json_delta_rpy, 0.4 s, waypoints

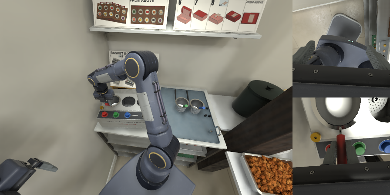R 516 -205 204, 0 0 -100, -75 -66 0, 18. L 251 157 383, 0 0 -100, 34 -94 0, 110. Base. Head -47 48. Camera 26 -57 767, 45 -49 -74, -73 -68 0

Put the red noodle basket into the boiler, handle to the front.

{"right": {"position": {"x": -1.7, "y": -0.8, "z": -4.0}, "grip": 0.00}, "left": {"position": {"x": 0.1, "y": -0.7, "z": 0.1}}, "base": {"forward": 0.2, "left": 0.0, "turn_left": 0.1}}
